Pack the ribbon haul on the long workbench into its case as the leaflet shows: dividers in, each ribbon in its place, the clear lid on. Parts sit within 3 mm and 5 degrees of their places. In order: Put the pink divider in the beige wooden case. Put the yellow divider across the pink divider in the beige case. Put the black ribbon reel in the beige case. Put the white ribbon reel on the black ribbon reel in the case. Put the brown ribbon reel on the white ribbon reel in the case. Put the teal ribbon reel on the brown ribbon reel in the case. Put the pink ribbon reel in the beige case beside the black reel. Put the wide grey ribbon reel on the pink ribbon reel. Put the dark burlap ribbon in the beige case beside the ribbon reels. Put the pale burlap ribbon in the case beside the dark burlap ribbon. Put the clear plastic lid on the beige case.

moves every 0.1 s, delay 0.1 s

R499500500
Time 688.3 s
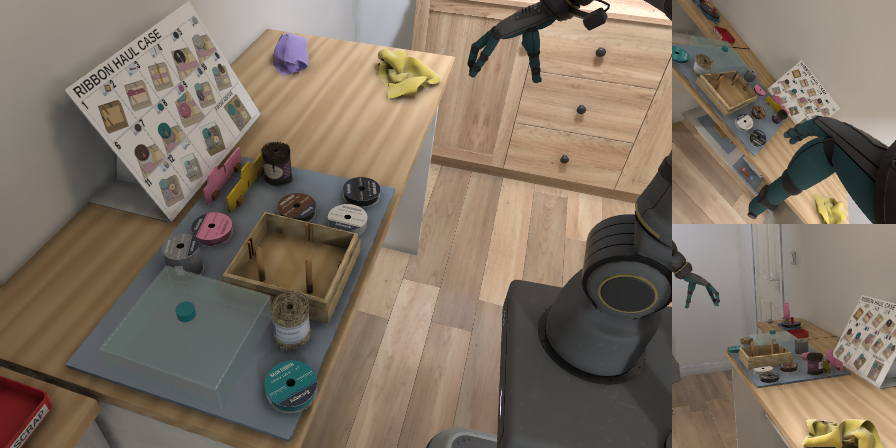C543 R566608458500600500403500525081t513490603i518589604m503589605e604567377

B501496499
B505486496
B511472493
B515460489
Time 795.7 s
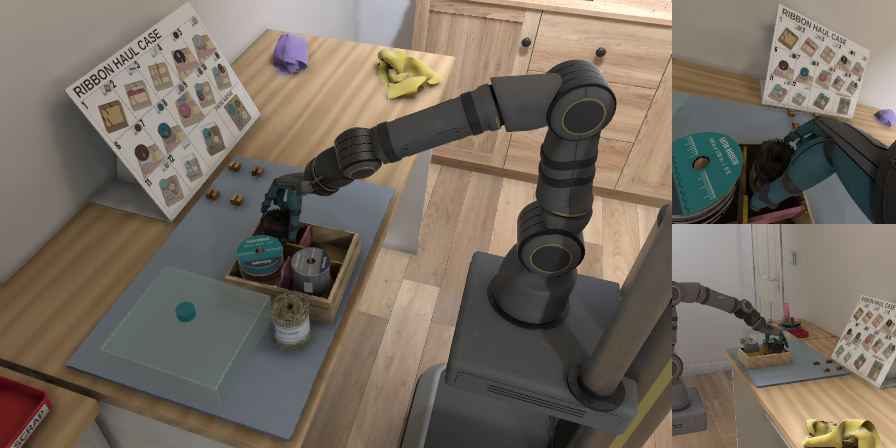C543 R473666434468592476440500580053t512495605i513584606m505536561e581600423

R505469480500502500500
R510468462500504500500
R515472447500505500500i500501500
R517479438500506500500
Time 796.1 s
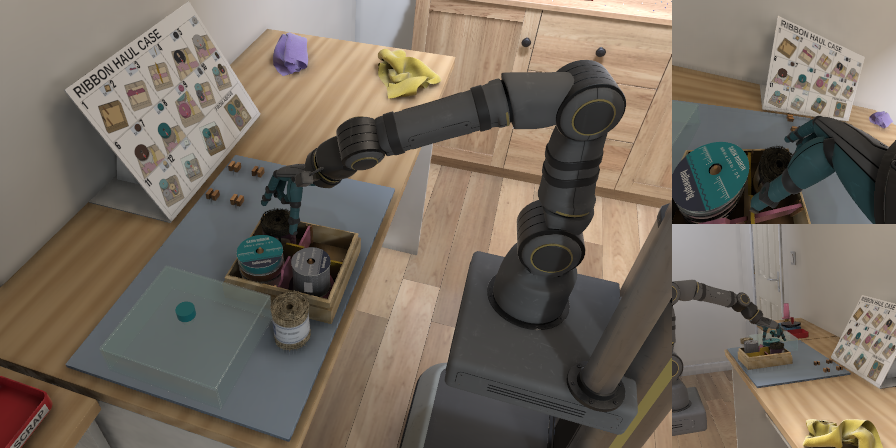C543 R474658429467592477441500581054t512493604i512584605m505536562e584600422

R518486434500507499500
R518491432500507499500
R518498433500507499500
R517503437500506500500
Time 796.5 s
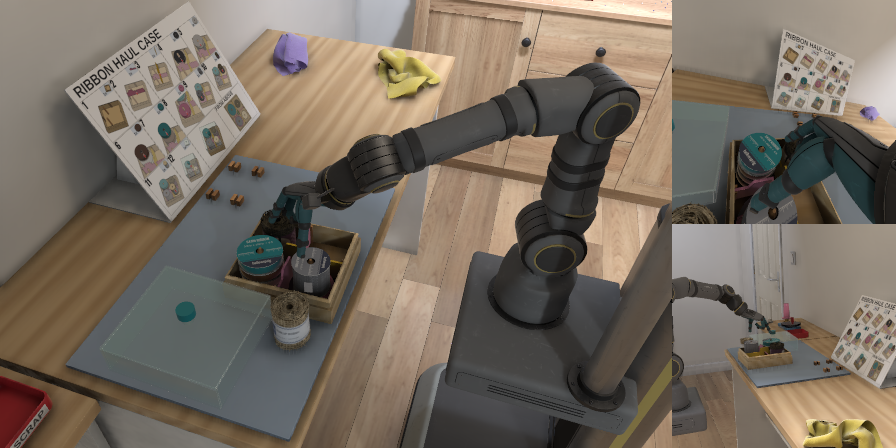C543 R480653409466592479447500585055t512493604i513585605m505536562e586600420

R514510449500505500500
R510513464
R506512479
hold
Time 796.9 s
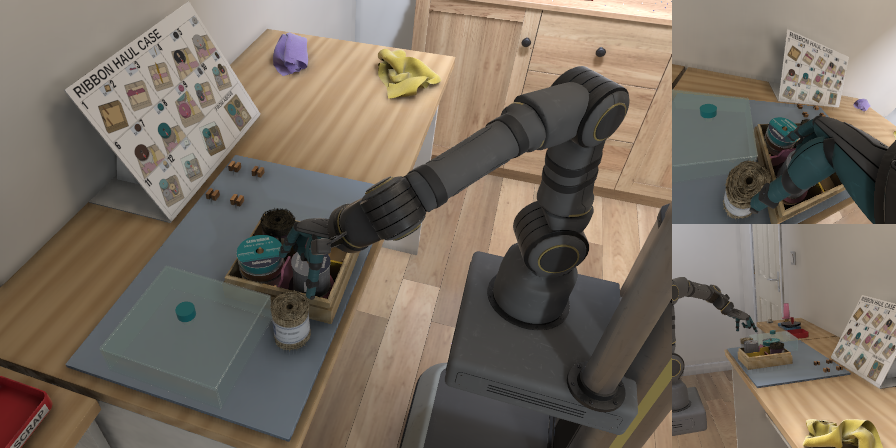C543 R484655392465592481452500588055t512493604i513585605m505536562e582600418

hold
hold
hold
R500500501
hold
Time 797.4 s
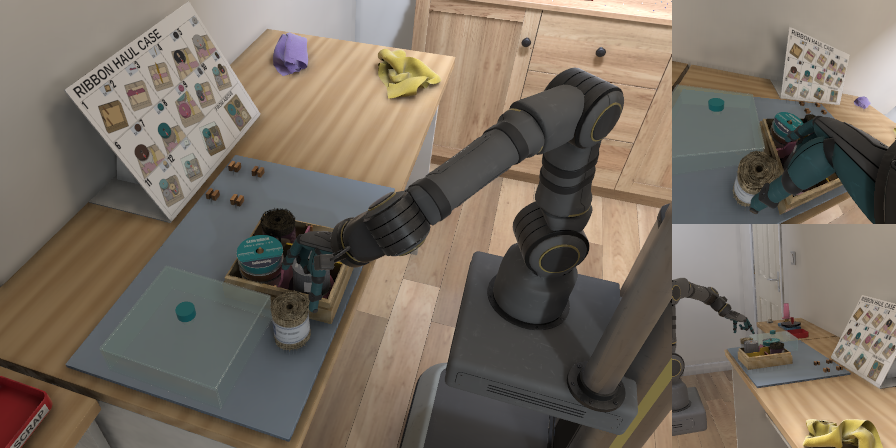C543 R485657389465592481452500588055t512493604i513585605m505536562e581600418

hold
R500500502
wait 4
R497507500
R494515498
R491522496
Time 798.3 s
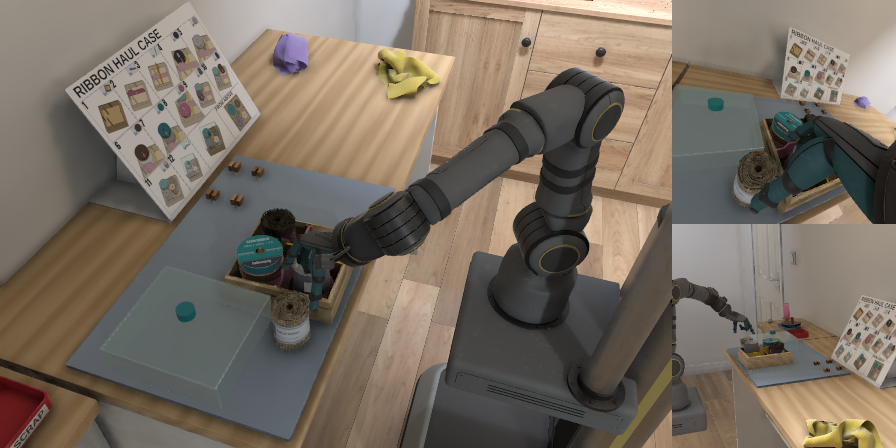C543 R485657389465592481452500588055t512493604i513585605m505536562e581600418

R491524496
R492522496
R493518497t500503500i500497500
R495512498t500509500i500491500
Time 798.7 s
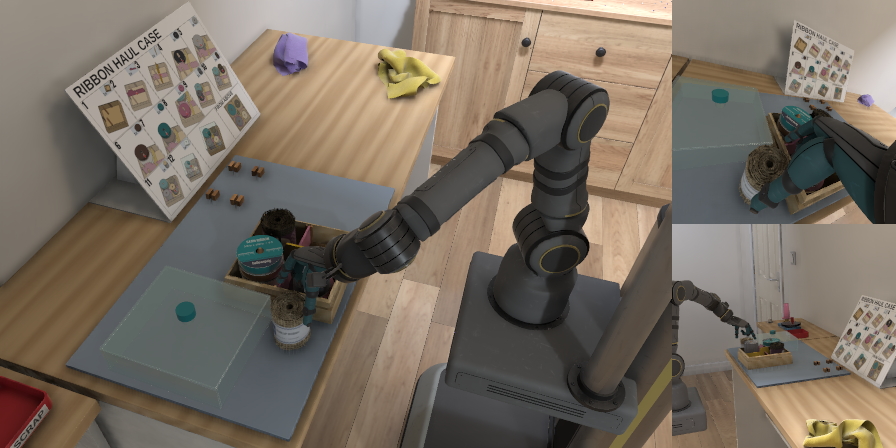C543 R482664388465592481452500588055t512493604i513585605m505536562e575601418

Rt500512500i500488500
Rt500511500i500488500
Rt500509500i500495500
Rt500501500i500499500
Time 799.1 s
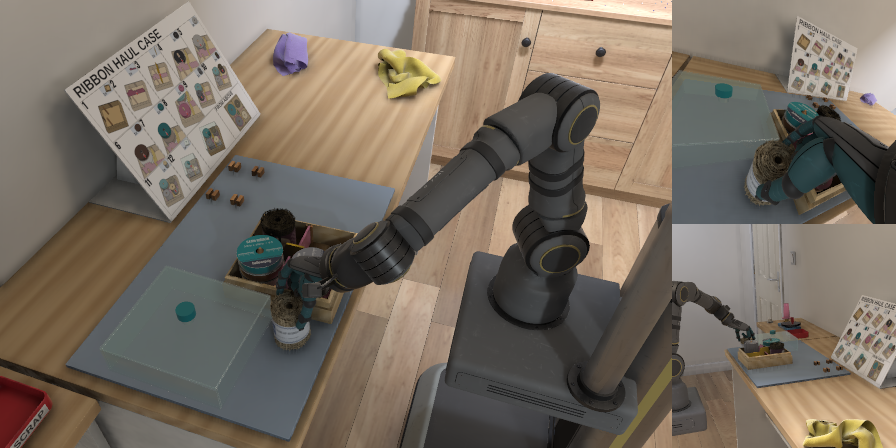C543 R481667387465592481452500588038t513504605i513573605m505536562e573602417

Rt500506500i500494500m500500499
Rt501512500i501486500m500500497
Rt501517499i501482499
Rt501517499m500500497
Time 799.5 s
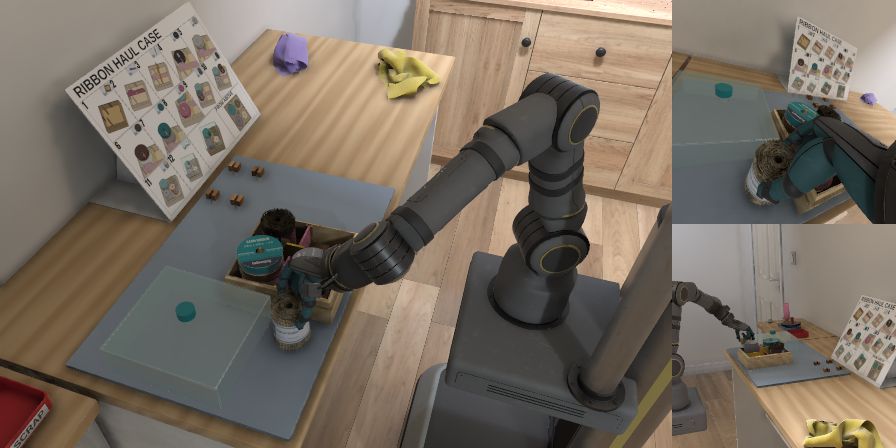C543 R481667387465592481452500588036t513505605i513571606m505536560e573602417

R500500501t501518498m500500497
hold
Rm500500497
R500498501
R500487502
R500472503500499500500t501517499m500500498
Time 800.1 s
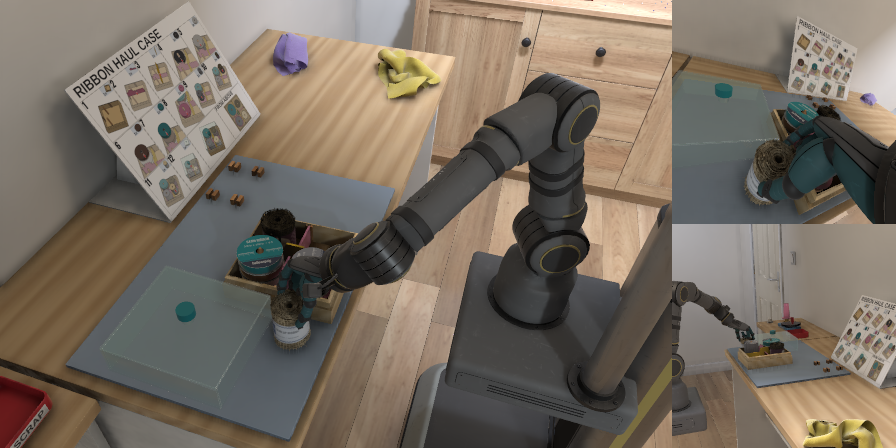C543 R481667387465592481452500588036t513506604i512571606m505537555e573602417

R501455507500498500500
R503443513500496500500
R507438523500496500500i502483498m500501499
R510439532500495500500
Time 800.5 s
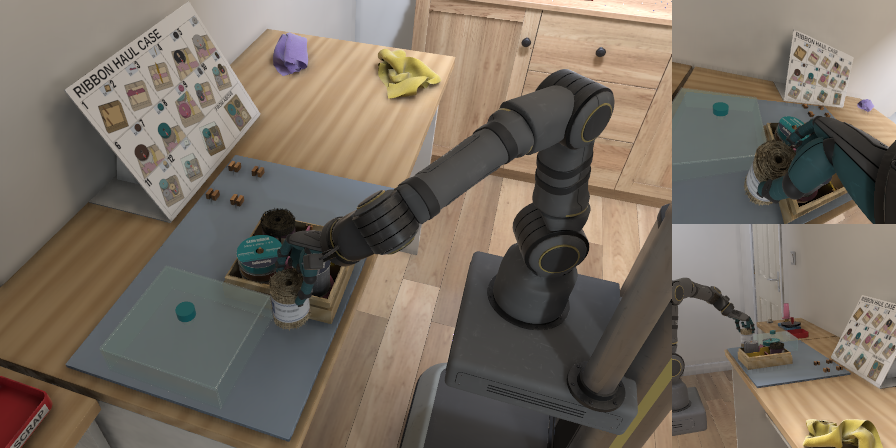C543 R481656389466592481451500587036t513506604i512571606m505537554e578601418

R514449544500495499500
R517461554500494499500
R519476562500494500500e545503497
R521490565500494500500
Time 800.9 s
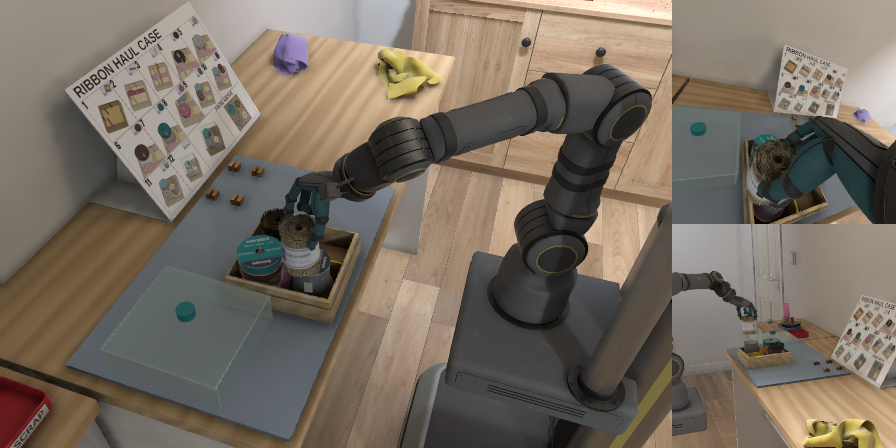C543 R486638403468592479445500584036t513506605i513571605m505537553e590600419

R521504564500495500500
R519515559500495500500
R514521546
R510523533
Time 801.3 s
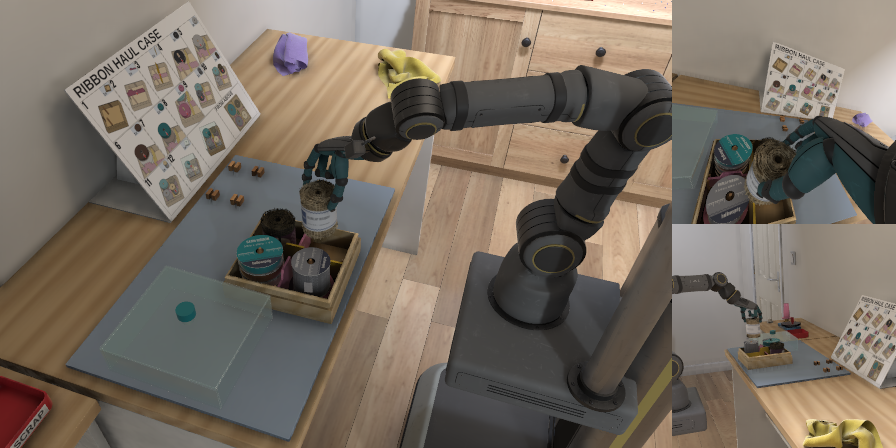C543 R493639422469592476440500580036t513506605i513571605m505537553e602601418

R506517518501499500500
R503510509
R501504504
hold
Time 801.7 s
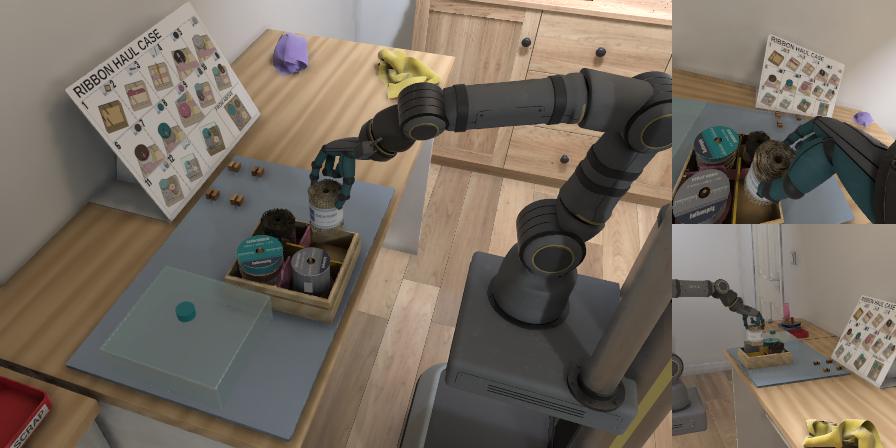C543 R495645428469592477439499579036t513506605i513571605m505537553e606602418

hold
hold
R499505500500500499500
R499511500
R499520500
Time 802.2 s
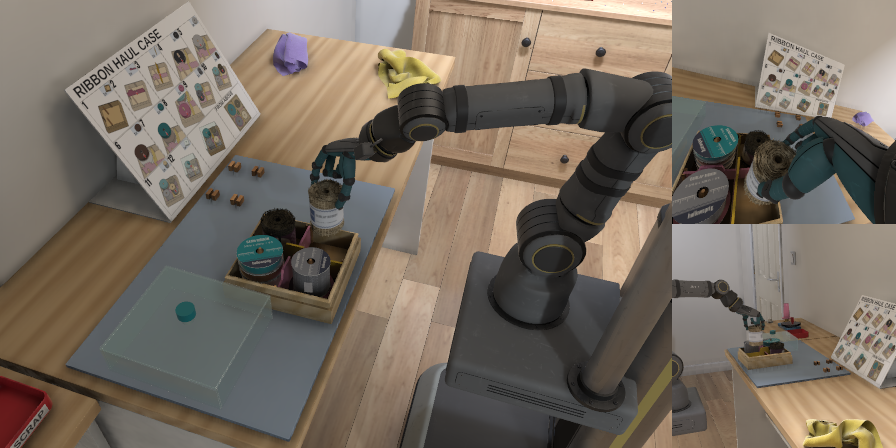C543 R495645428469592477439499579036t513506605i513571605m505537553e606602418

R499527501
R499532501
R499534501
R500533501
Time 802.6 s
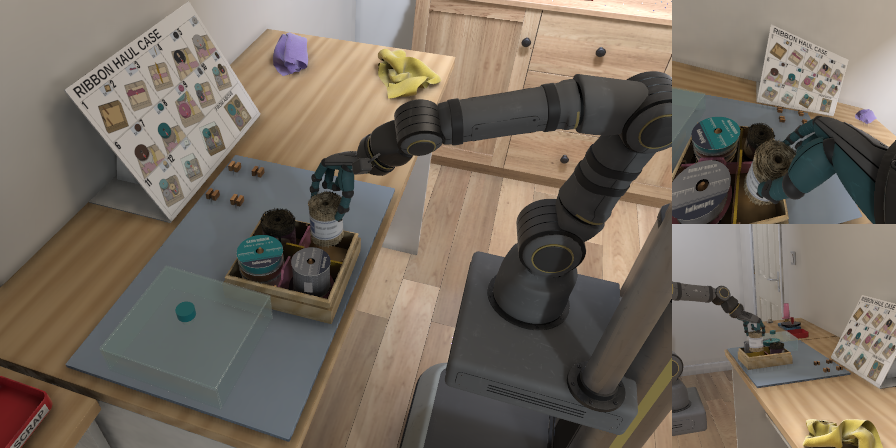C543 R494652428469592477439500579036t513506605i513571605m505537553e605602418

R500531500
R500526501
R500520500t501513499i501488499
R500514501t500504500i500496500
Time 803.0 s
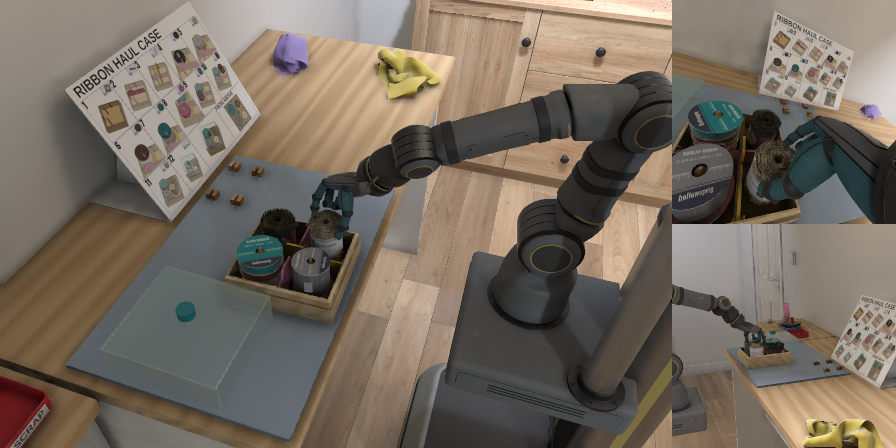C543 R494662428469592477439500579036t513506605i513571605m505537553e603602417

Rt500499500i500501500
R499504501t500499500i500501500
Rt500498500i500501500
Rt500498500i500502500
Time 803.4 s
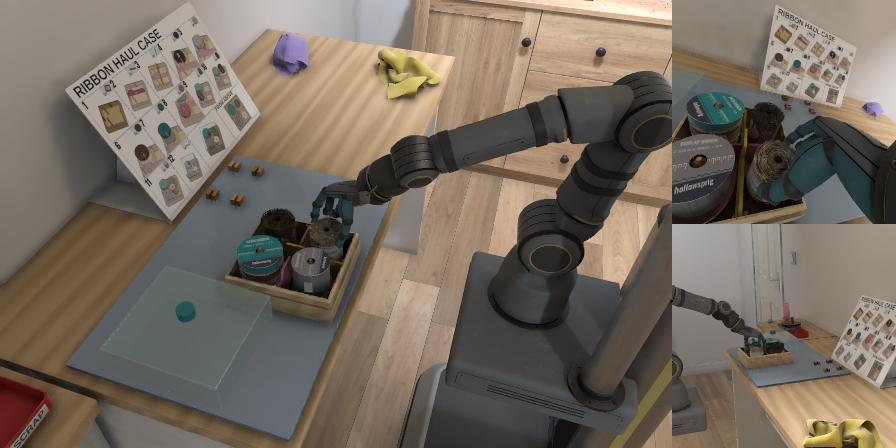C543 R495666428469592477439500579039t513504604i513573605m505537553e602601417

Rt500495500i500506500m500500501
Rt500491500i500510500m500499505
Rt500494500m500499506
Rm500499506
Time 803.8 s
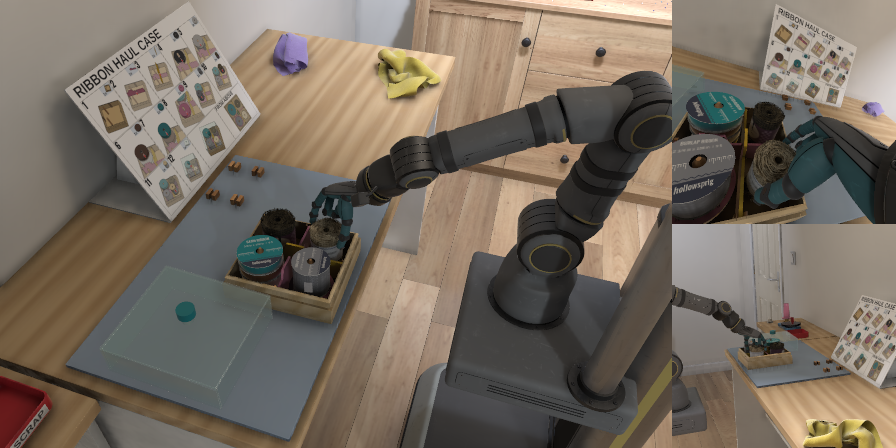C543 R494666428469592477439500579048t512498605i513579606m505537555e602601417

Rm500500504
R500497500m500500503
R498487499
R494475495
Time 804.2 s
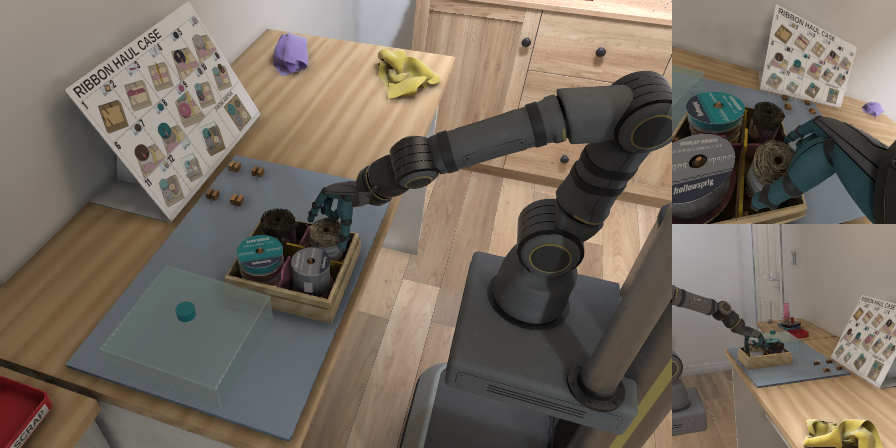C543 R494666428469592477439500579052t512495604i513584605m505536561e602601417

R481468484500502500500
R467468471499505500500
R455473459499507501500
R448479453499508501500
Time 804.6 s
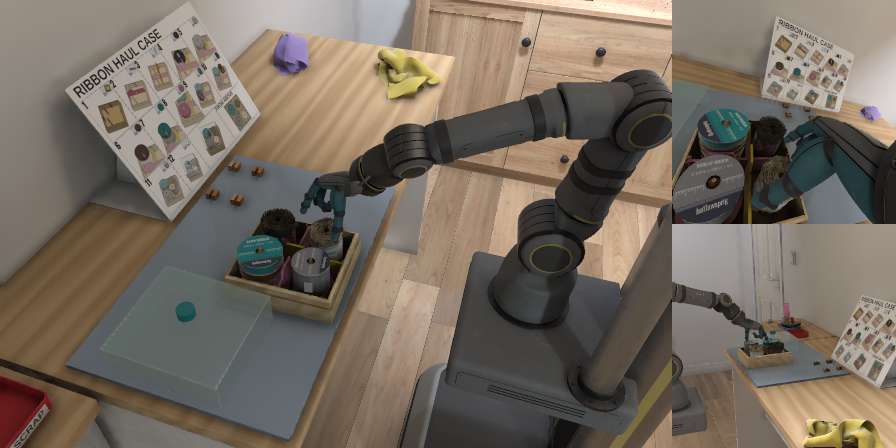C543 R490658424469592478440500580052t512495604i513583605m505536562e599601417

R445483450499508502500
R443487449498507502500t501503500i500497500
R443491449498508503500t501509500i500492500
R443494449498508503500t500512500i500489500
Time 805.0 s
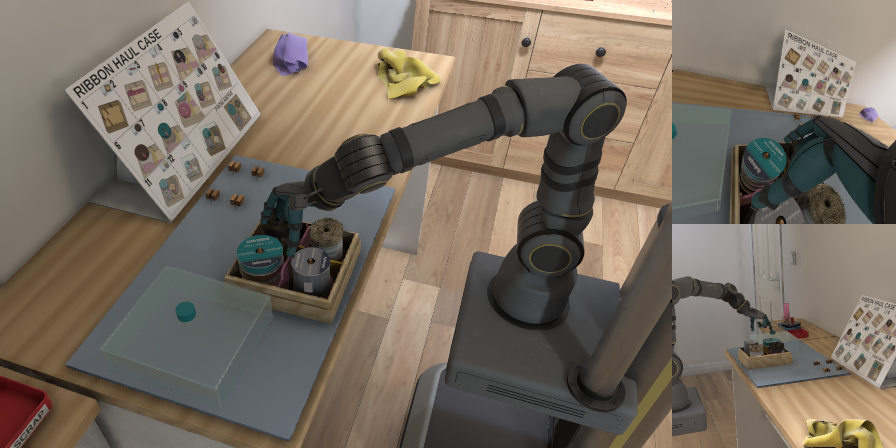C543 R473652409467592480447500585051t512496604i513582606m505536562e579600420

R444498450499508503500t500511500i500489500
R448503453499507502500t500504500i500497500
R458510461499506502500
R469514471i500499500
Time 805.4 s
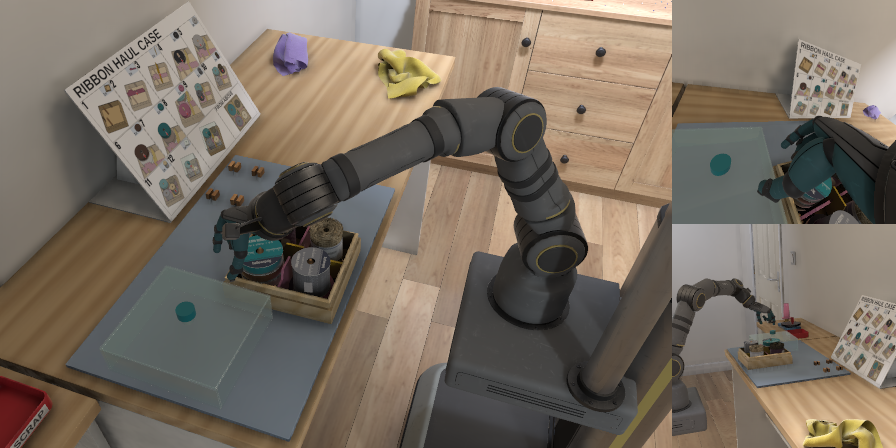C543 R455650393464591481455501589033t513508605i513571606m505536562e555609419

R481512483t500507500i500492500m500500499
R490507492500501501500t499500500i500499500m500500501
Rt500501500i500498500
R499500500i500502500m500500501
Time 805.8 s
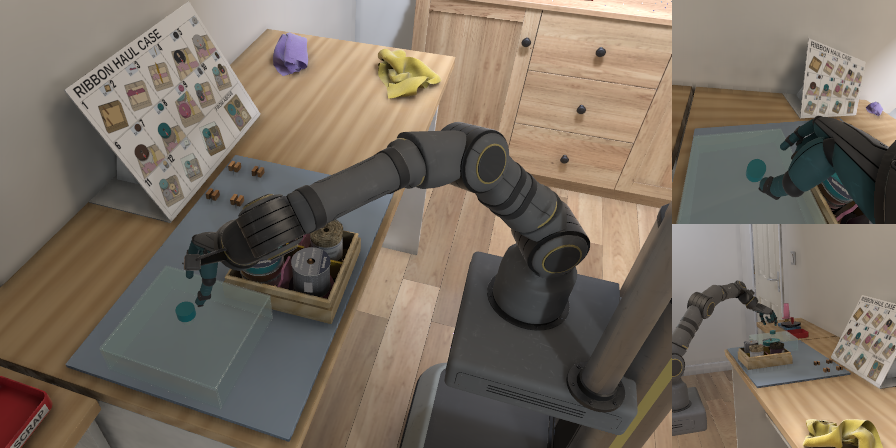C543 R447654386463591482458501591029t513511605i513567606m505536562e545617413

hold
hold
R497506500
R494514498
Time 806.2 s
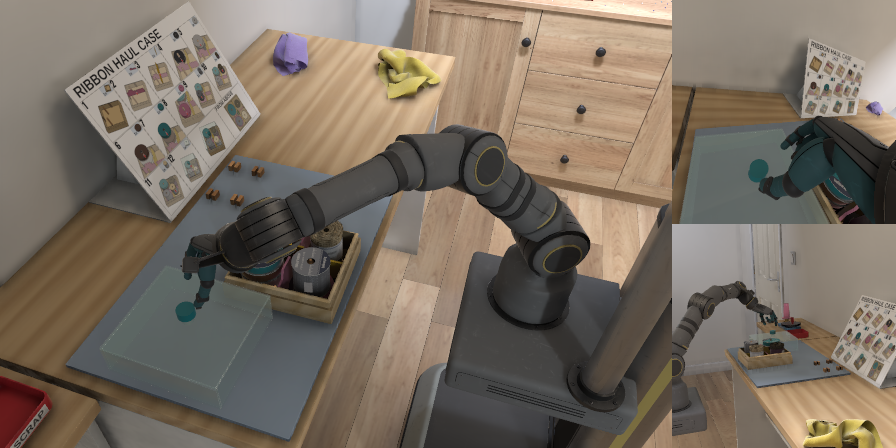C543 R447654386462591482458500591030t513510605i513569606m505536563e545618413

R491521496
R490523496
R491521496
R493517498t500503500i500498500
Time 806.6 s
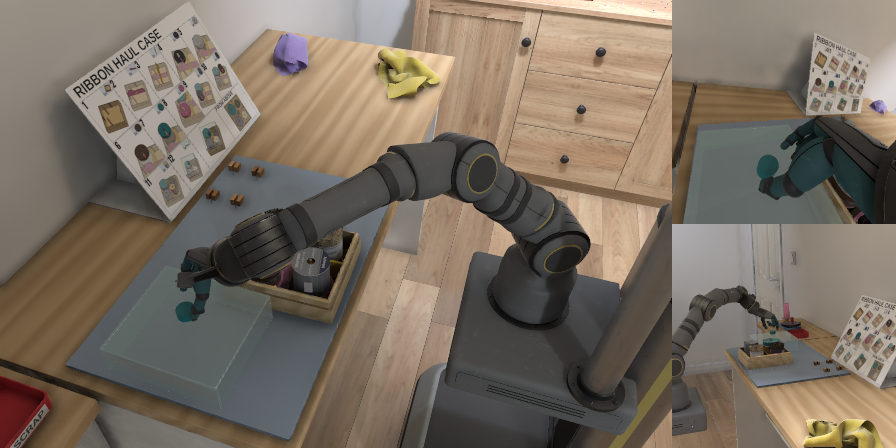C543 R444660384462591482458500591030t513510605i513569606m505536563e542620412

R495512499t500508500i500492500
Rt500512500i500488500
Rt500511500i500487500
Rt500511500i500493500
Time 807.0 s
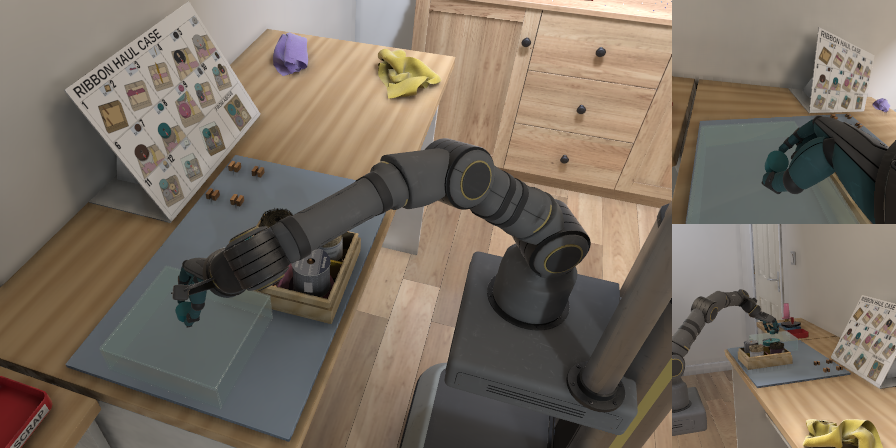C543 R443664384462591482458500591020t513516605i513562606m505536563e541622411

R500500501t500500499i500495499
Rt501505498i501492498m500500499
Rt501512497i502486496m500500497
Rt501517495i502483494
Rm500500497
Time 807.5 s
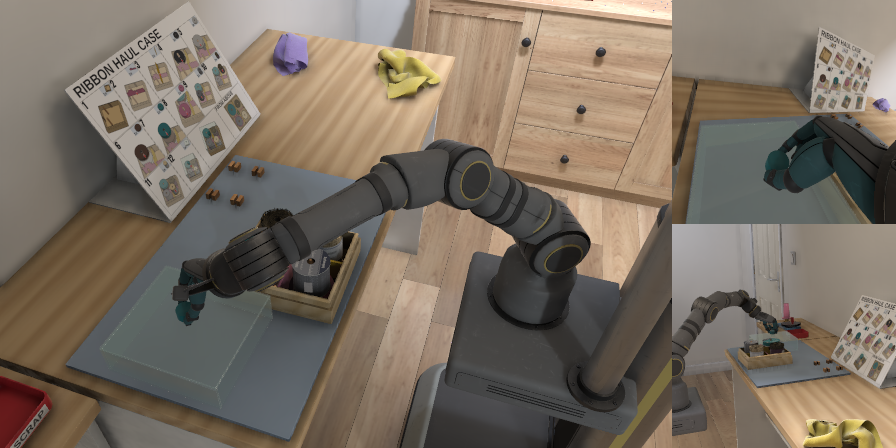C543 R443664384462591482458500591013t513520605i513555606m505536561e540622411

Rt501518495i502483494m500500497
hold
Rm500500497
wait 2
Rm500500498
R501499500
hold
Rm500501498
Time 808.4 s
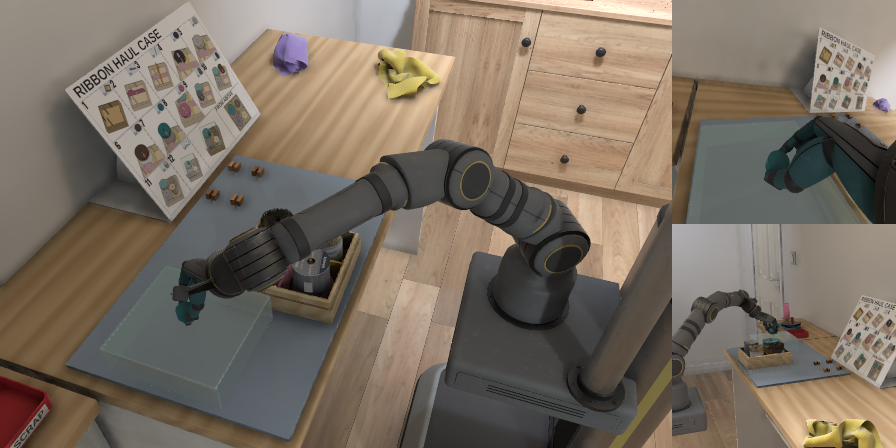C543 R443664384462591482458500591013t513521604i512555605m505536554e540622411

hold
R501499501
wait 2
R501485502
R503469503
R506449506
